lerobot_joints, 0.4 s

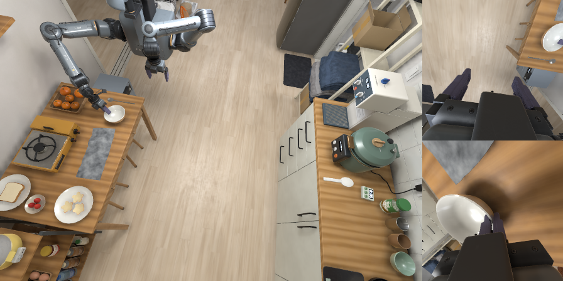R joints -63 133 36 108 -32 14 164, 489 -233 41, 10 36 -93, -24 -90 -37, 8. L joints 156 33 -118 116 -78 53 165, 370 170 386, 0 0 -100, 0 -100 0, 94. Torso joints 511. Base. Camera 1149 558 1342, -41 -1 -91, -17 98 7
{"right_j1.pos": -63.1, "right_j2.pos": 133.3, "right_j3.pos": 35.9, "right_j4.pos": 107.9, "right_j5.pos": -31.5, "right_j6.pos": 14.4, "right_j7.pos": 164.1, "right_grip.pos": 9, "left_j1.pos": 155.9, "left_j2.pos": 32.6, "left_j3.pos": -118.1, "left_j4.pos": 116.2, "left_j5.pos": -78.2, "left_j6.pos": 52.8, "left_j7.pos": 165.3, "left_grip.pos": 100, "t1.pos": 511.1, "forward.pos": 0.0, "left.pos": 0.0, "turn_left.pos": 0.0}

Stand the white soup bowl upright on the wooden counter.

{"right_j1.pos": -56.9, "right_j2.pos": 131.6, "right_j3.pos": 36.1, "right_j4.pos": 110.1, "right_j5.pos": -35.7, "right_j6.pos": 17.4, "right_j7.pos": 165.5, "right_grip.pos": 0, "left_j1.pos": 155.9, "left_j2.pos": 32.6, "left_j3.pos": -118.1, "left_j4.pos": 116.2, "left_j5.pos": -78.1, "left_j6.pos": 52.8, "left_j7.pos": 165.3, "left_grip.pos": 100, "t1.pos": 511.2, "forward.pos": 0.0, "left.pos": 0.0, "turn_left.pos": 0.0}
